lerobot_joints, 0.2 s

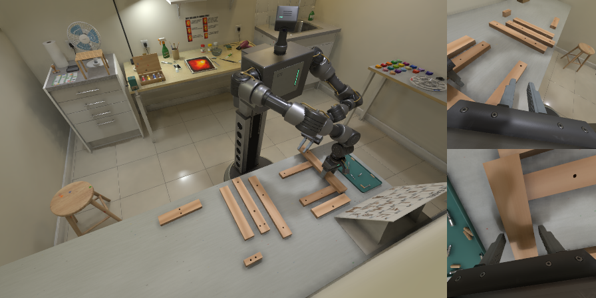R joints 86 -12 -121 62 -61 9 -3, 539 27 35, 0 0 -100, -17 -98 0, 68. L joints 46 33 -76 126 -37 -29 -116, 369 -25 120, 14 -81 -57, -98 -18 0, 24. Torso joints 782. Base. Camera 799 -827 975, -58 36 -73, 55 84 -2
{"right_j1.pos": 85.8, "right_j2.pos": -11.6, "right_j3.pos": -120.7, "right_j4.pos": 62.1, "right_j5.pos": -61.5, "right_j6.pos": 9.4, "right_j7.pos": -2.7, "right_grip.pos": 62, "left_j1.pos": 45.6, "left_j2.pos": 33.0, "left_j3.pos": -75.8, "left_j4.pos": 125.8, "left_j5.pos": -37.3, "left_j6.pos": -28.7, "left_j7.pos": -115.9, "left_grip.pos": 22, "t1.pos": 782.2, "forward.pos": 0.0, "left.pos": 0.0, "turn_left.pos": 0.0}

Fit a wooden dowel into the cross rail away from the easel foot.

{"right_j1.pos": 85.8, "right_j2.pos": -11.6, "right_j3.pos": -120.7, "right_j4.pos": 62.1, "right_j5.pos": -61.5, "right_j6.pos": 9.4, "right_j7.pos": -2.7, "right_grip.pos": 62, "left_j1.pos": 45.6, "left_j2.pos": 33.0, "left_j3.pos": -75.8, "left_j4.pos": 125.8, "left_j5.pos": -37.4, "left_j6.pos": -28.8, "left_j7.pos": -115.8, "left_grip.pos": 13, "t1.pos": 782.2, "forward.pos": 0.0, "left.pos": 0.0, "turn_left.pos": 0.0}
